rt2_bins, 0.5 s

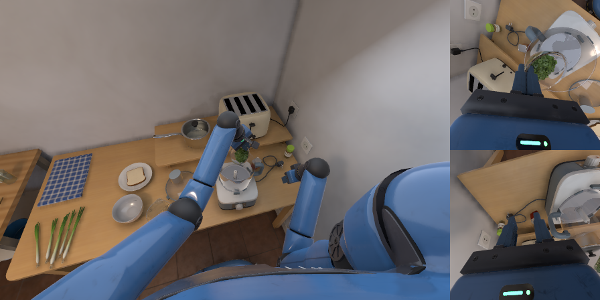R 409 -399 258, 34 0 -94, 1 100 0, 36. L 558 -232 367, 16 -41 -90, -33 83 -44, 6. Base. Camera 103 -19 981, 59 -15 -79, -25 -97 0

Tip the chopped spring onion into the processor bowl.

0 128 128 128 128 128 128 157 136 91 129 124 125 109 241 128 128 128
